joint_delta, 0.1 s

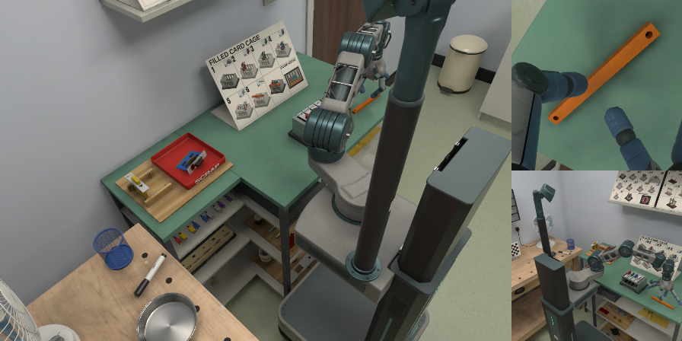R joints 16 57 52 59 0 68 -69, 364 -536 903, 0 0 -100, 100 -7 0, 31, tips 0 -25 157, 124 0 138, 0 25 157, -124 0 138. Torso joints 593. Base. Camera -245 646 1819, 52 -45 -72, -72 -69 -8

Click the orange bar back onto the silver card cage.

R498503515506500478500501t500500500i500500500m500500500r500500500 B500500500
